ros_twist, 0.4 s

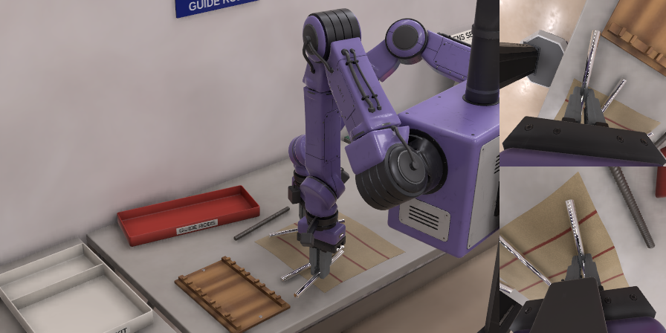R 453 29 830, 0 0 -100, 90 -44 0, 12. L 293 165 846, 0 0 -100, 98 18 0, 12. Base. Camera -582 1209 1815, 64 -61 -46, -70 -72 -2

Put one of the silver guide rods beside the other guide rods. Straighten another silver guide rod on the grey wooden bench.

right_twist: {linear: {x: -0.009, y: -0.011, z: -0.001}, angular: {x: 0.00, y: 0.00, z: 0.53}}
right_gripper: {position: 0.006}
left_twist: {linear: {x: 0.000, y: 0.000, z: 0.000}, angular: {x: 0.00, y: 0.00, z: 0.00}}
left_gripper: {position: 0.007}
cmd_vel: {linear: {x: 0.000, y: 0.000}, angular: {z: 0.000}}
